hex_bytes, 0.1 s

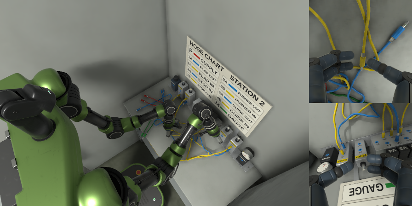R 235 1050 430, 28 94 18, -40 -5 91, 23, tips 0 -21 129, 12 20 130, -12 20 131. L 12 1229 540, 26 96 8, -50 20 -84, 24, tips 0 21 130, 12 -20 131, -12 -20 131. Base. Camera 1277, -8 85 52, 100 10 0

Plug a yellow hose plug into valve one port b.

800800800800800800D0A8008008008008008008008008007F28108487BB7E17FCD3B8007EE7F3800800800800800800800800800
